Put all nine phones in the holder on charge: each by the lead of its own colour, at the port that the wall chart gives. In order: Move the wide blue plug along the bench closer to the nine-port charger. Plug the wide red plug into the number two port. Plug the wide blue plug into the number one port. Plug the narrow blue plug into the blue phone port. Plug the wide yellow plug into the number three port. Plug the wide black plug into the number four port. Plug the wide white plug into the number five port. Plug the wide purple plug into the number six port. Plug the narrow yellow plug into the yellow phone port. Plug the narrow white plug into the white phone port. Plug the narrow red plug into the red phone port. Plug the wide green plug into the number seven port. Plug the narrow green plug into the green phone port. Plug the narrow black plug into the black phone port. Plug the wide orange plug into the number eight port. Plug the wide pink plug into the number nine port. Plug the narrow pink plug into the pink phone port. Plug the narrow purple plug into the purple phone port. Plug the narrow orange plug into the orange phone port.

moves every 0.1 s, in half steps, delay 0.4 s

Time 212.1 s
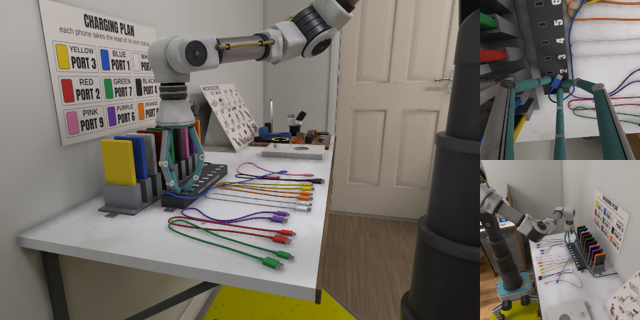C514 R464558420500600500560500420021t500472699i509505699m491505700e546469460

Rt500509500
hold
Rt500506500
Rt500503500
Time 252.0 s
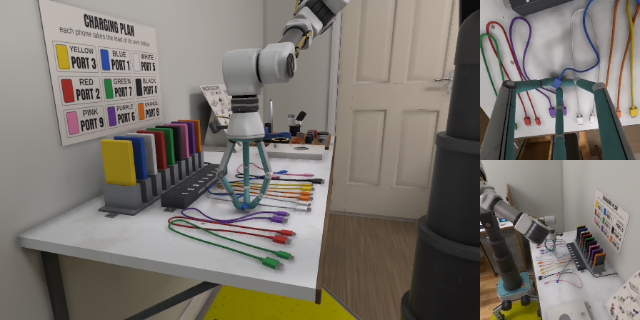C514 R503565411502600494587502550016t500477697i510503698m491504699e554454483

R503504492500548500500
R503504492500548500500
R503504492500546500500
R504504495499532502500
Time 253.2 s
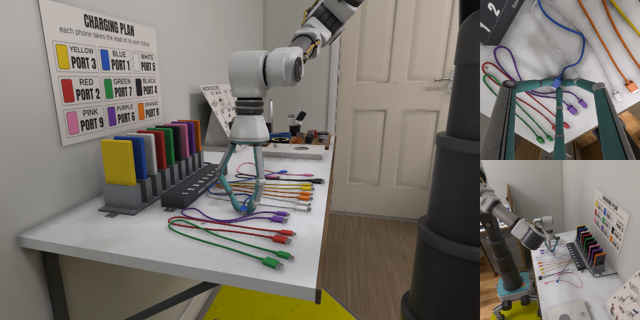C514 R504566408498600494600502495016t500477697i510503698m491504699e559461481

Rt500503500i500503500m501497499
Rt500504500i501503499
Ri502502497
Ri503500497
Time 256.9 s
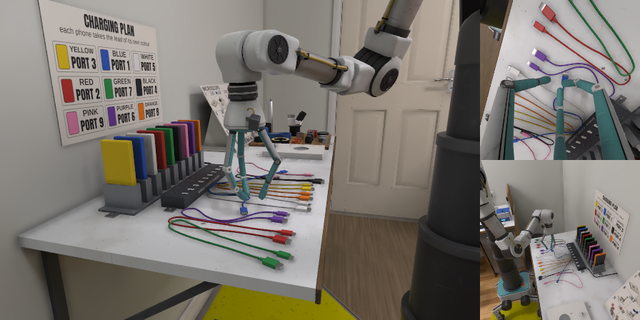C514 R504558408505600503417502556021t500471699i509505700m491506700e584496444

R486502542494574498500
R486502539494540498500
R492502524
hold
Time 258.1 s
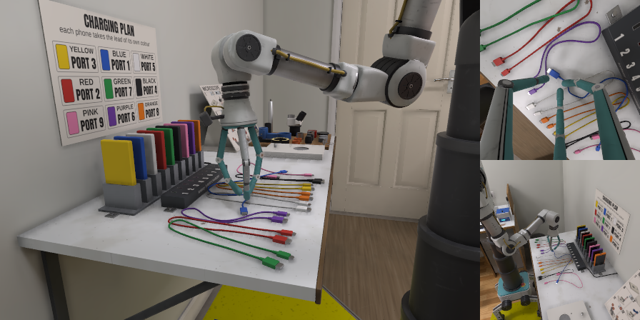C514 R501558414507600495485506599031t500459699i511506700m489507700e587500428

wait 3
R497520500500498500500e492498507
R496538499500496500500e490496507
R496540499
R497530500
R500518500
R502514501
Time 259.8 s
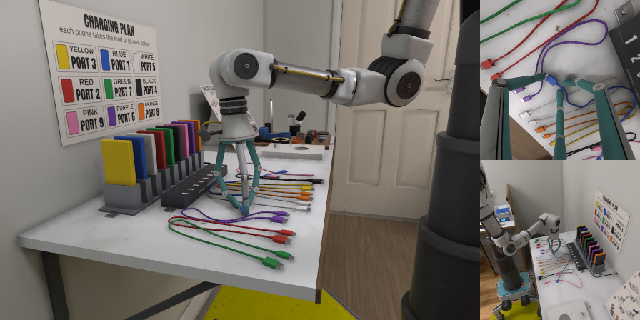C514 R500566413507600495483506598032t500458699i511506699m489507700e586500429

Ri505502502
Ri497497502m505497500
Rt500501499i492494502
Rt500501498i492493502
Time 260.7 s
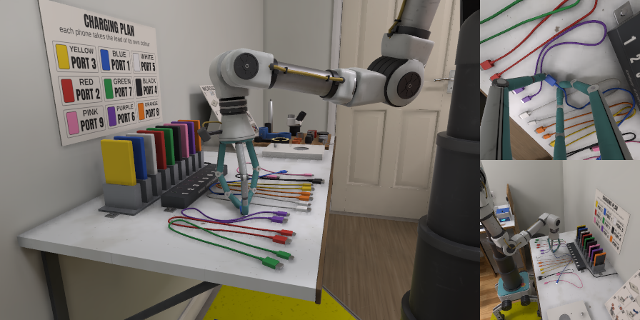C514 R500565413507600495483506598022t500458699i503501701m492503700e586500429

Ri509507498m504500499
Rt500501501i503503500m505500499
Ri498499502m505499500
hold
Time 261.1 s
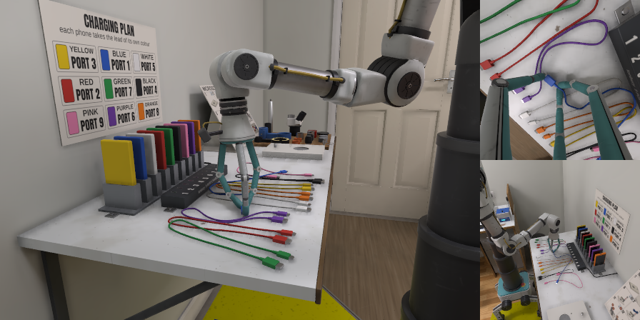C514 R500566413507600495483506598024t500457700i505502699m493504700e586500429

Rt500500499i496497501m501498500
Ri495496501m499499500
Rt500500498i493495500m498500500
Ri494495499
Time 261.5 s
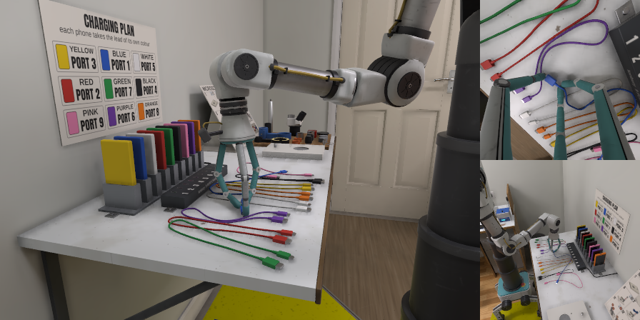C514 R500566413507600495483506598024t500458700i507505700m497503700e586500429

R504506498504498501500t500499500
R502502497509494502500t500500501i500500498m501501499
R502502497502492501500i502502498m502502499
R502500501484494498500t500501502i503503499m503502499
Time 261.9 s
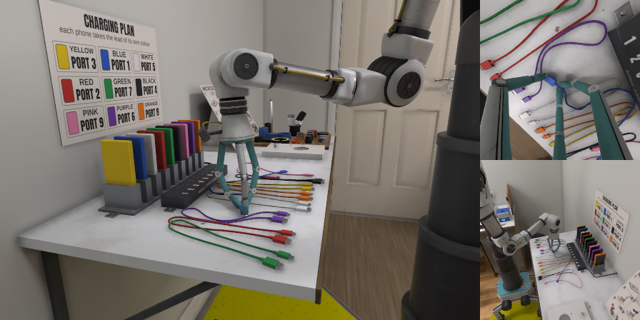C514 R500566413507600495483506598022t500458698i503501700m494502700e586500429

R502500507468498496500i502502501m502500500
R501498508459500494500i500501501m500499500
R501498508456500495500t500500499
R500500507455500494500
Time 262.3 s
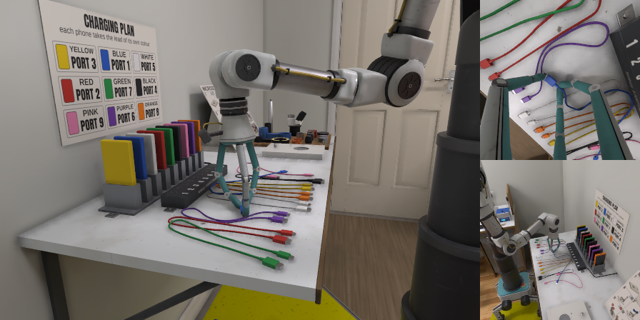C514 R500566413507599493479508598024t500458700i506503698m495505699e586500429

R501500508455500494500
R502502507455500494500
R502502507455500494500
R501502506455500494500
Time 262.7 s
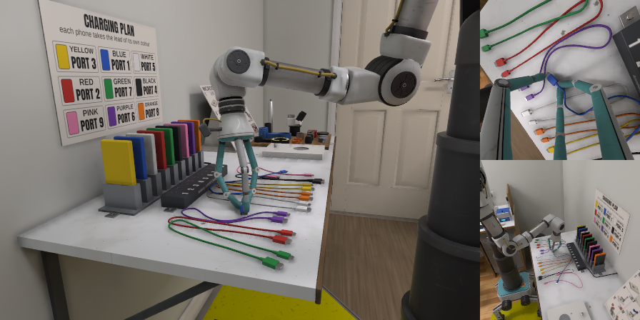C514 R500565412510595471480530593024t500458700i506503699m494504700e585499432

R501502506455500494500
R501504506456500495500e462484531
R502504504465500496500
R502502504
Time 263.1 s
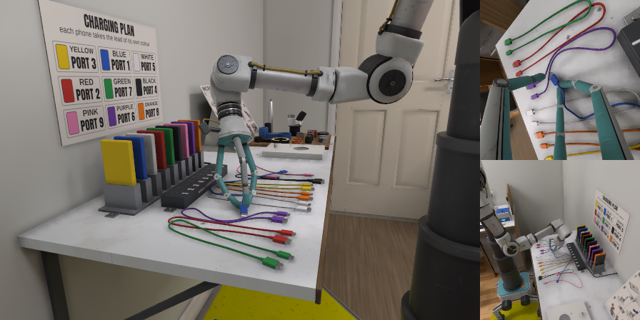C514 R500564411514584447482555582024t500458700i506503699m494504700e582498435

hold
hold
hold
Rt500502500i497498499
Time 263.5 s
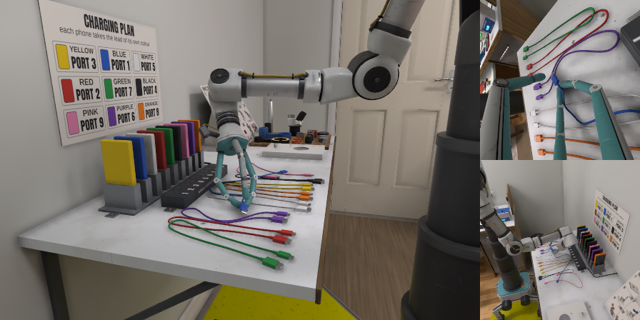C514 R500564411516570430483571568024t500458700i506503699m494504700e577496439

Rt500515501i497498498m503498498
Rt500513501
Rt500514501
Rt500515500
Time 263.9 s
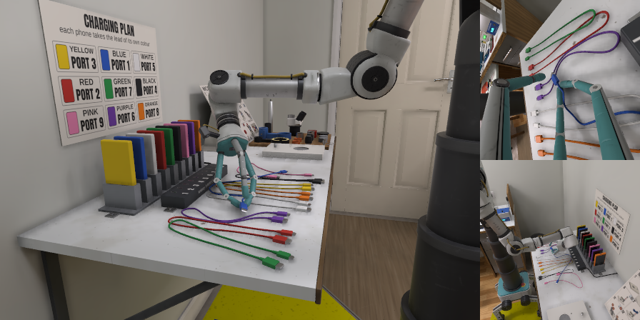C514 R500564411516570430483572568022t500460700i505502699m494504700e577496439

Rt500515499
Rt500513499i499500500
Rt500516497
Rt500518496i497499499
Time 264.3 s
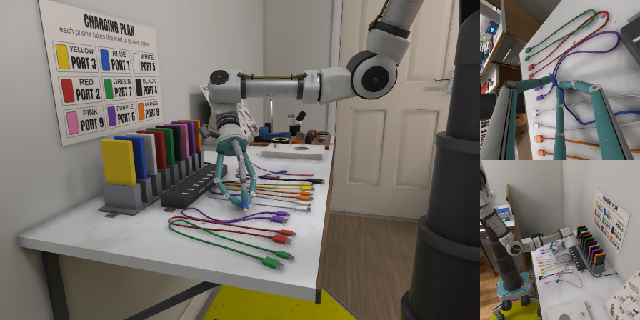C514 R500564411516570430483572568007t500478701i504501698m496502698e577496439

Rt500519495i495496498m503497499
Rt500514495i492491496m505494498
Rt500510495i490485495m507490497
Rt500506495i488480492m509488495
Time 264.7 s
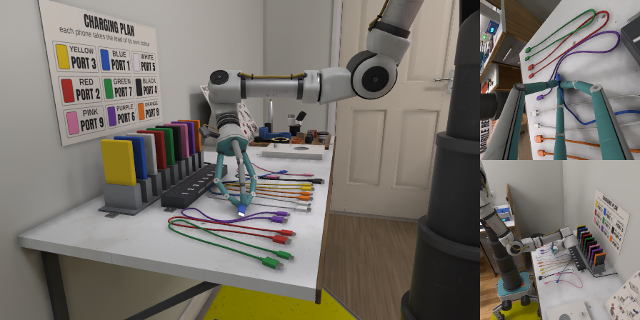C514 R500564411516570430483572568001t500493700i506506699m495505699e577496439

Rt500504495i486478490m510487494
hold
hold
hold
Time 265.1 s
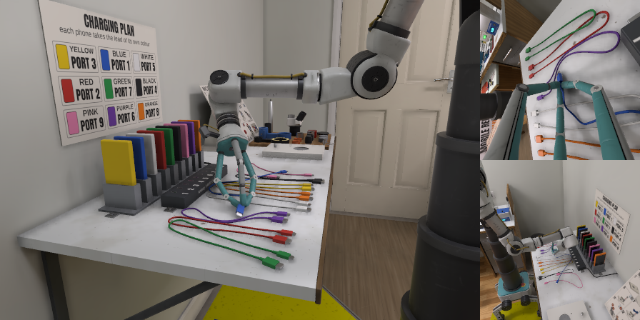C514 R500564411516570430483572568000t500492699i506504699m496501699e577496439

hold
Rt500505502i497505500m499507502
Rt500506502i497509501
Rt500504501i498508501m500503500
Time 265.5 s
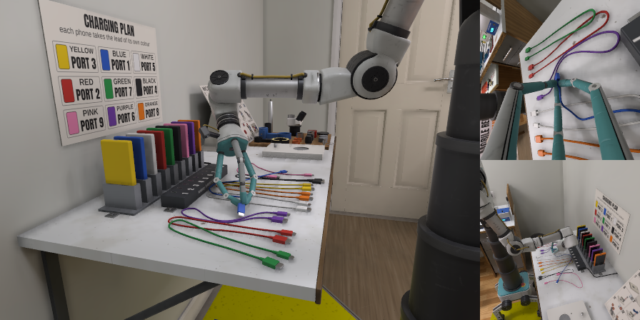C514 R500564411516570430483572568003t500487698i505498698m499495696e577496439

Rt500500499i498501500
Ri498499499
hold
hold
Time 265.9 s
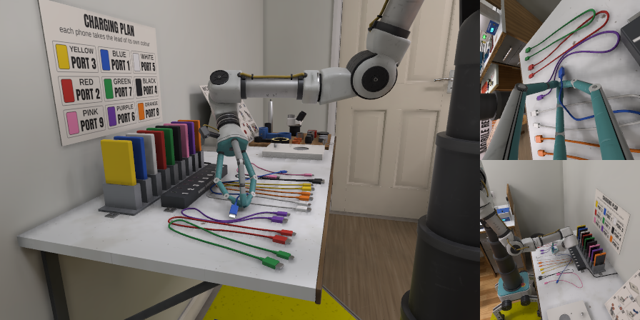C514 R500564411516570430483572568000t500492700i505503699m495503699e577496439

R501502506
R498500513
R494500518
R494498521
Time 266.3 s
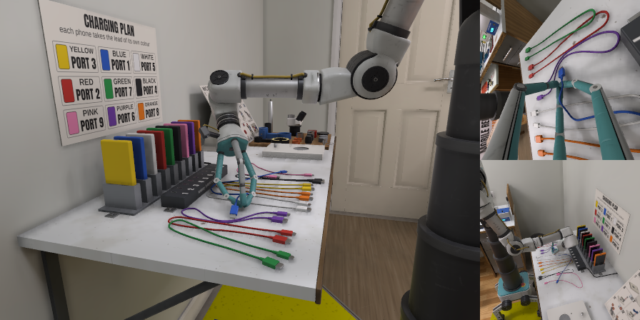C514 R500564411516570430483572568001t500491699i505502698m495502698e577496439

R496498515
hold
hold
hold
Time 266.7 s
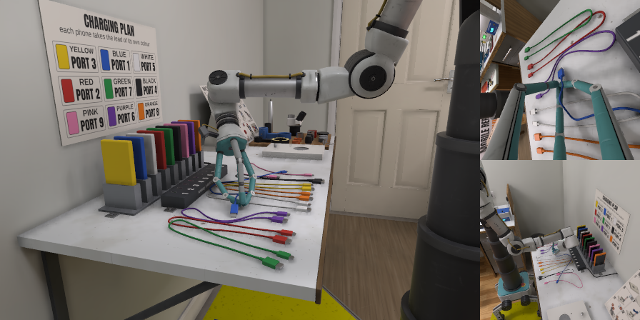C514 R499564413516570430483572568001t500491699i505502698m495502698e576495440

R502502501
Rt500487500
hold
Rt500486500
Rt500484500
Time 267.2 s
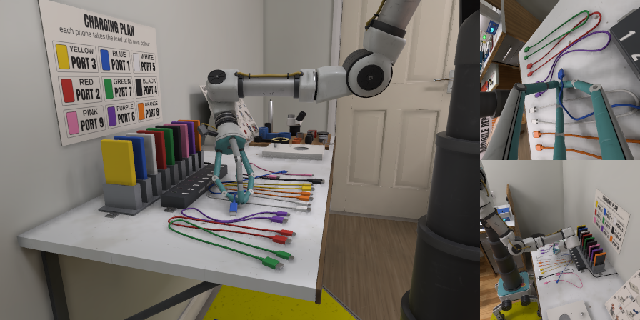C514 R499563414516570430483572568001t500491699i505502698m495502698e575495441

Rt500485500
hold
hold
hold
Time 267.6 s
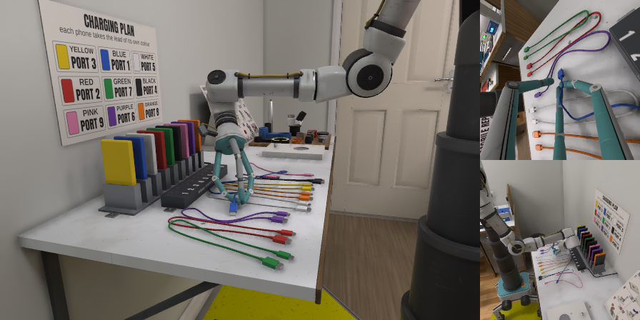C514 R499563414516570430483572568011t500475699i505502698m495502698e575495441

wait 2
R504504498514500501500
R505504494529500504500
R506506489542500507500
R503504490544500508500
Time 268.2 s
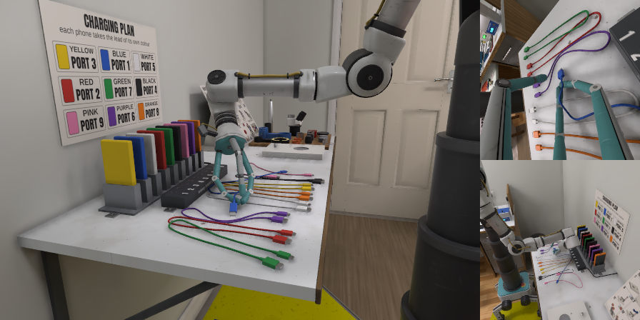C514 R499563414516570430483572568020t500462699i505502698m495502698e575495441

R503504492531500506500
hold
hold
hold
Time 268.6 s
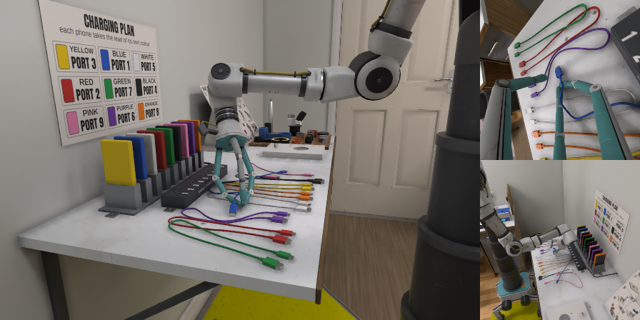C514 R499565414514583446482556581020t500462699i505502698m495502698e580497438

hold
Ri506505501m494505501
hold
hold
Ri507505502m495504502
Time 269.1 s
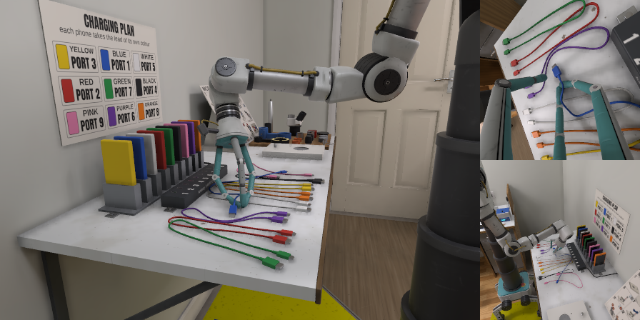C514 R499566414513587452481550584020t500462699i505502698m495502698e582498437

Ri509506502m494505502
Ri510507503m492506502
Ri509507503m493507502
hold
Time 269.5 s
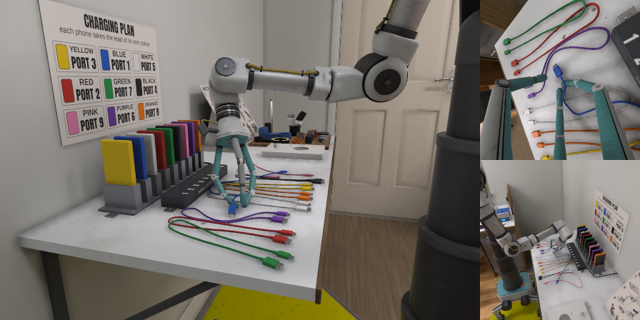C514 R499565414513586451481550584027t500462699i509505699m490505699e582498437

Ri505507504m497505503
hold
hold
hold
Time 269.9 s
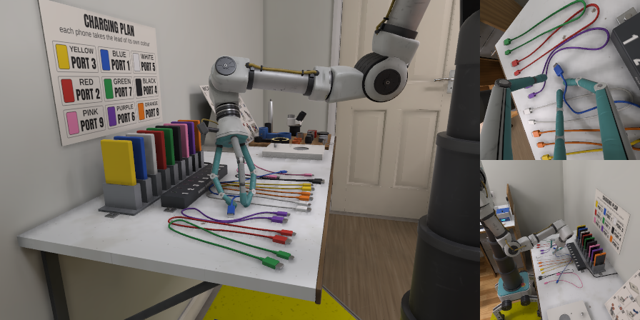C514 R499565414513586451481550584033t500462699i514507699m486508700e582498437

hold
Rt500502500i497499498m504498498
Ri495499496m506498496
Ri494499495m508497495
Rm506499497
Ri501501501m499501501
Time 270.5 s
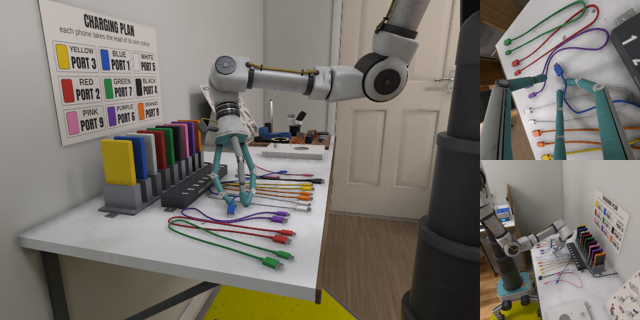C514 R499565414513586451481550584032t500463699i513507700m486507701e581498437

Ri503501503m496502503
Ri503501503m495501503
Ri505501504m495501503
Ri507502504m494502503
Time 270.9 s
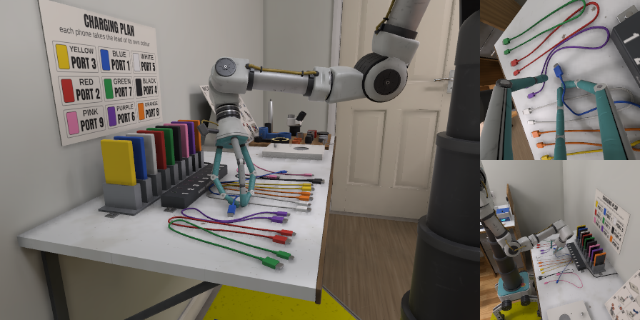C514 R499566414513586451481550584024t500464699i508506697m493506697e582498437

Ri509503505m493504503
Ri509505504m494505503
Ri508508503m495506502
Ri507510501m497507501
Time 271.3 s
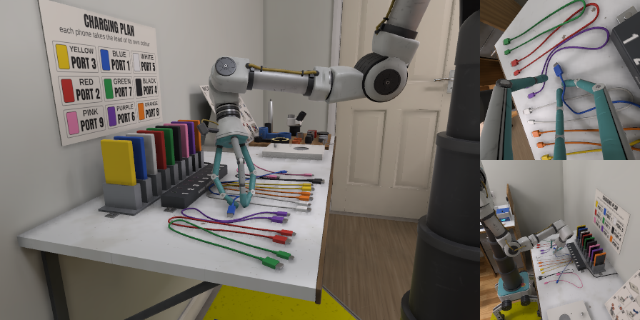C514 R499565414513586452481550584027t500464699i510505700m489505700e582498437

R502506501503502500500
R497506500513508500500
R492504497523516502500
R486504492530522503500e507506480
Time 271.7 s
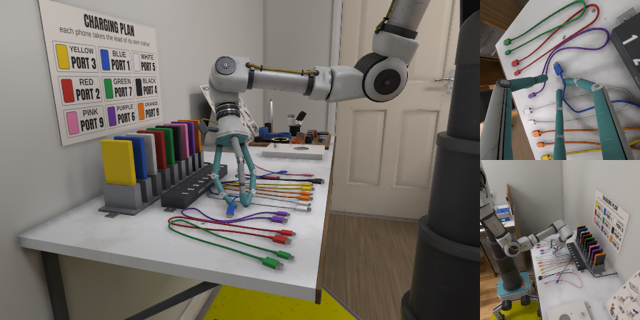C514 R499565414513586451481550584031t500464699i513506700m487507700e582498437

R483504490530524503500
R482506487529522502500
R486506485530518500500
R492508481532510501500
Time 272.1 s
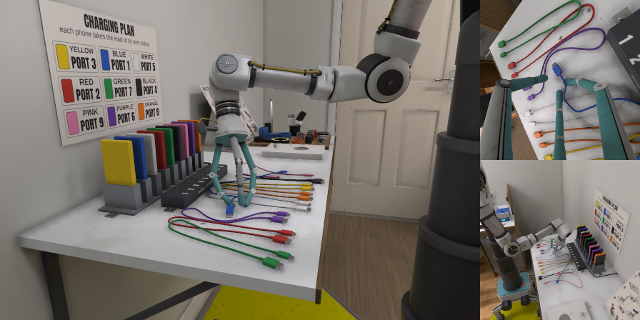C514 R497565413508592462488539591034t500464699i513508700m484508701e583498435

R496510482533504500500
R498510486532502501500
R500510490527500500500
R502512494517500500500
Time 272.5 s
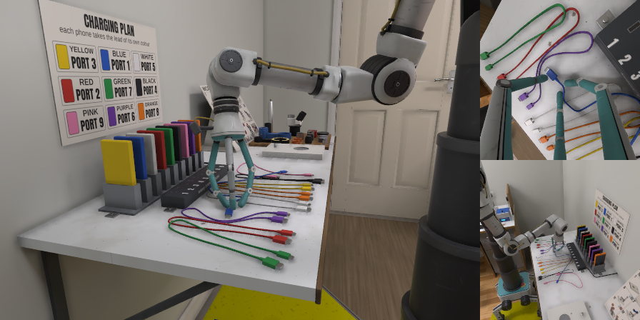C514 R494565412506598479497522598035t500464699i512511700m483511701e583499431

Ri496490499m501500500
R503516500t500498502i490484496
Rt500497503i489484495
hold
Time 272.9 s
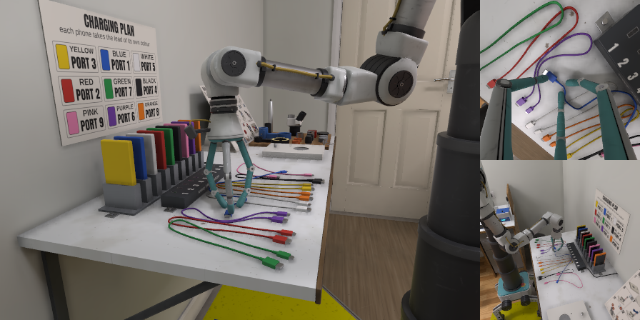C514 R494565411505600492497508600038t500465699i516513701m484513701e581499428

Rt500495504
Rt500494503
R503516500506500499500t500492502
R503508500509496502500t500491500
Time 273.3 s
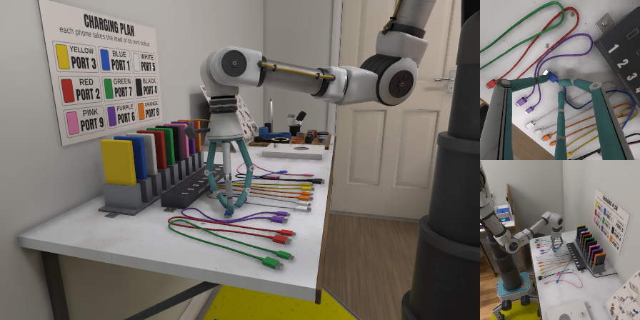C514 R494565411505599491497509600028t500466700i506495696m484512701e581499428

R504496498511490506500t500492499
R507480498511486508500t500498497
R507470498511484508500t500505497
R506476499508488506500t500507499
